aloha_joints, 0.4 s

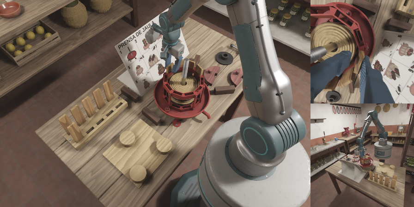R joints 22 36 109 0 35 71, 515 -194 216, 0 0 -100, 100 -5 0, 26. Torso joints 255. Base. Camera 98 430 1029, 35 -43 -83, -79 -62 -1
[0.381, 0.622, 1.899, 0.002, 0.616, 1.243, 0.29, 0.255, 0.000, 0.000, 0.000]

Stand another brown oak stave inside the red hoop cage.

[0.352, 0.556, 1.869, 0.001, 0.712, 1.273, 0.29, 0.255, 0.000, 0.000, 0.000]
